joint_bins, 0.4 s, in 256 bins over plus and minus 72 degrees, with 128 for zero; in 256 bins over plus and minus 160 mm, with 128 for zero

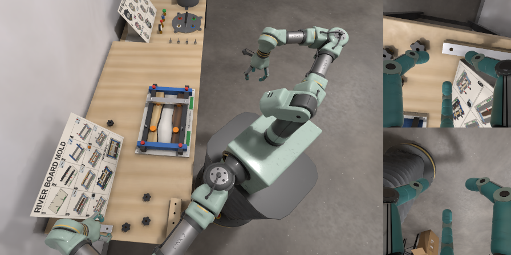R joints 118 76 -109 131 -116 112 -56, 334 -353 170, 0 0 -100, -29 -96 0, 64, tips 0 -40 147, 35 20 147, -35 20 146. L joints 80 107 -83 92 -121 106 36, 225 674 113, 0 0 -100, 10 99 0, 63, tips 0 39 147, 34 -20 147, -34 -20 147. Torso joints 379. Base. Camera 6 358 1002, 34 -27 -90, -65 -76 -1

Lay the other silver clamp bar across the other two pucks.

128 128 128 128 128 128 128 115 128 128 128 128 128 128 128 128 128 127 124 117 121 135 114 120 113 128 128 128 128 128 128 128 128 128 128 128 128 128
